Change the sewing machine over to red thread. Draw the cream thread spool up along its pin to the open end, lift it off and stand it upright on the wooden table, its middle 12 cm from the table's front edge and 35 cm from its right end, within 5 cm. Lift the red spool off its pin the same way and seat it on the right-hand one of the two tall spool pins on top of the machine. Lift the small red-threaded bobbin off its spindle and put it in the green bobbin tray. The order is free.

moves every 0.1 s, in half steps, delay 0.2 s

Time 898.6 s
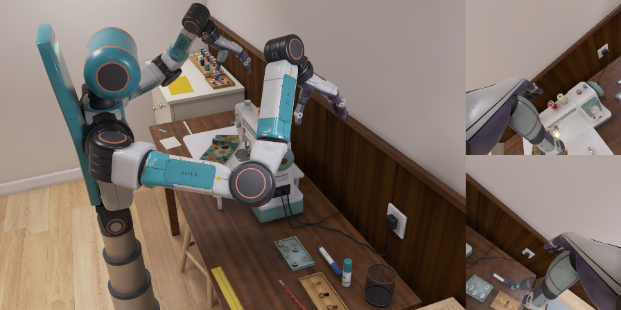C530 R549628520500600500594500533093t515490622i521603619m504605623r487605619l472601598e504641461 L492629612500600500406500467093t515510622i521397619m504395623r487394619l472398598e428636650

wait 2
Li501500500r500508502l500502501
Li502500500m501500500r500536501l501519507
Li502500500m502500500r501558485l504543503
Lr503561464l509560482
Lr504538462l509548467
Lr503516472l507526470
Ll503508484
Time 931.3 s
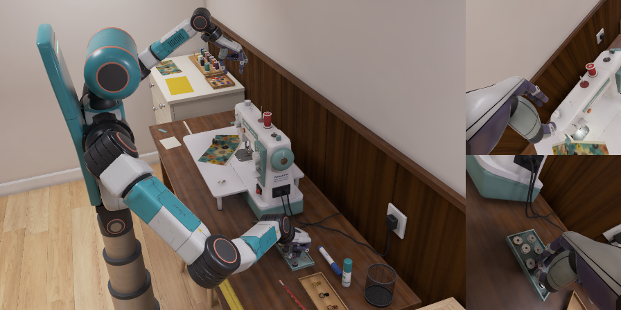C530 R535758531500600500572500570012t515534621i524561622m505560623r492529564l483531557e479683447 L491643660500600500400500493042t515481622i524424623m506424623r492469578l481468570e398637660

Rt501509497i499495499m500494498
Rt500503499i500498500m500498499
Rt500499500i500501500m500501500r500500501
Rr500500501
Ri500501500m500501500r500500499
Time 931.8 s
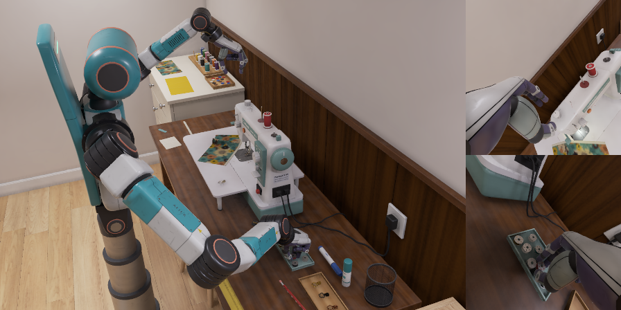C530 R535759531500600500572500570013t515533621i524562623m506561623r492529564l483531557e479683447 L491643660500600500400500493042t515481622i524424623m506424623r492469578l481468570e398637660

Rt500499500i500501500r500500499
Rt500497500i500503500m500502500
Rm500502500
Rm500503500r500500501l500500501
Rm500503500r499500503l500501504
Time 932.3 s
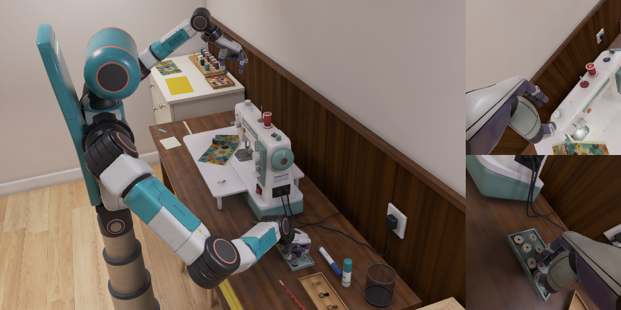C530 R535759531500600500572500569018t515531621i524564623m506563623r493529565l483531557e479683447 L491643660500600500400500493042t515481622i524424623m506424623r492469578l481468570e398637660

R500496500i500499500
R500484500r500500503l500500502
R500466500t500498500i500501500m500502500r500501503l500500502e509480488
R500448500t500494501i500506501m500505500r500502505l500500507
R496434499t500491501i500510501m501509500r499502506l500501507
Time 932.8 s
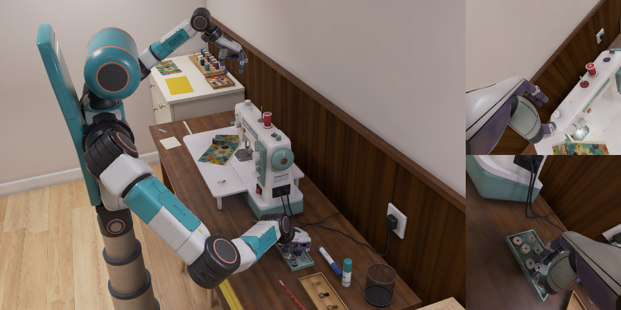C530 R535756531500600500572500569022t515529621i524565623m506567623r492529569l482531560e479683446 L491643660500600500400500493042t515481622i524424623m506424623r492469578l481468570e398637660

R481420493t501490501i500510500m501509500r499501503l500500505
R462412487r499501503l500500504
R443418480r500501503l500501503
R435432478
R443450482i500501500l500501502
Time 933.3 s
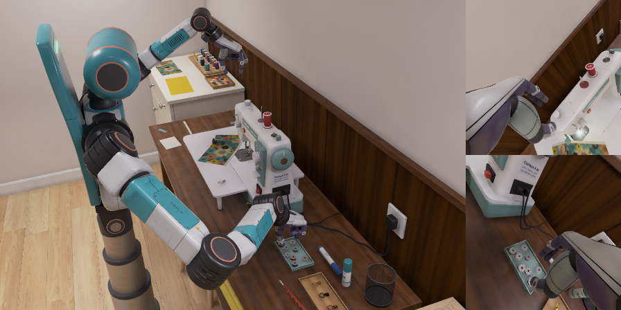C530 R528734528501600500572500569044t515518622i524577623m507577623r491531577l482531568e479673435 L491643660500600500400500493042t515481622i524424623m506424623r492469578l481468570e398637660

R458464486
R477480493
hold
L500500498
hold
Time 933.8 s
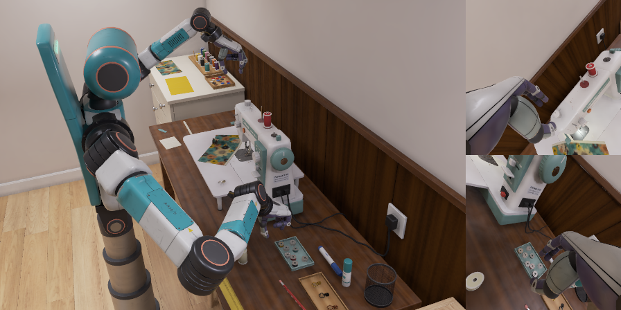C530 R519726525500600500572500569045t515517622i524577623m507577623r491532578l482532570e477669429 L491643660500600500400500492042t515481622i524424623m506424623r492469578l481468570e397637660

hold
hold
hold
hold
hold
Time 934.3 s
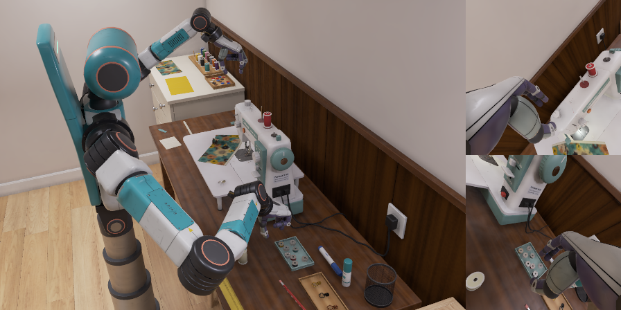C530 R519726525500600500572500570045t515517622i524577623m507577623r491532578l482532570e477669429 L491643660500600500400500493042t515481622i524424623m506424623r492469578l481468570e397637660

hold
hold
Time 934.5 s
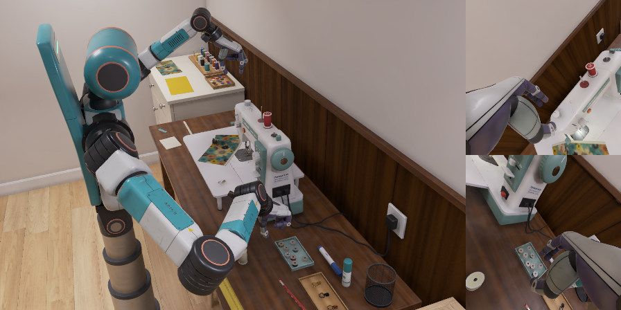C530 R519726525500600500572500570045t515517622i524577623m507577623r491532578l482532570e477669429 L491643660500600500400500493042t515481622i524424623m506424623r492469578l481468570e397637660

hold
hold
hold
hold
hold
hold
hold
hold
hold
hold
hold
L498498500
R499498498
L500500500
L502500499
hold
hold
hold
R498500501500498500500
hold
hold
hold
hold
R500498500
done
